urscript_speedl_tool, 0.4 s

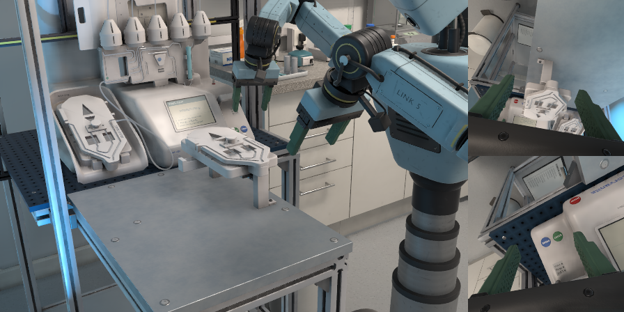R 31 379 1358, -15 95 26, -95 -8 -29, 70. L 133 324 906, -28 85 45, -85 0 -53, 80. Camera 511, -1 36 93, 100 3 0

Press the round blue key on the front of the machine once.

halt
